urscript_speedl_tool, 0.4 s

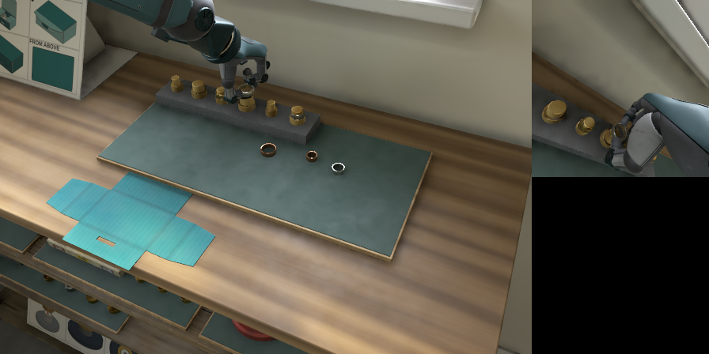R -59 523 730, 0 100 0, 67 0 74, 13, tips 17 26 107, 17 66 108, 7 44 67. Camera 584, -4 71 71, 100 5 0

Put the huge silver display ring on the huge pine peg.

speedl(in_tool([-0.002, 0.002, 0.022, 0.00, 0.00, 0.00]), a=5)
rq_move(227)
set_thumb([0.000, 0.000, 0.000])
set_index([0.000, 0.000, 0.000])
set_middle([0.000, 0.000, 0.000])
